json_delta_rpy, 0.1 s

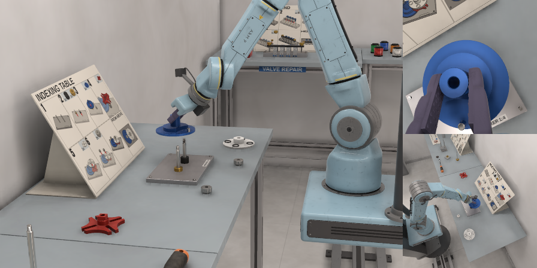R 549 -7 943, 68 -22 -70, -31 -95 0, 27. Base. Camera 82 1655 1387, 23 -93 -28, -97 -23 -2

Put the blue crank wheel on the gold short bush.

{"arm": {"position": {"x": -2.1, "y": 8.3, "z": 0.6}, "rotation": {"roll": 0.0, "pitch": 0.0, "yaw": -5.2}, "grip": 0.25}}
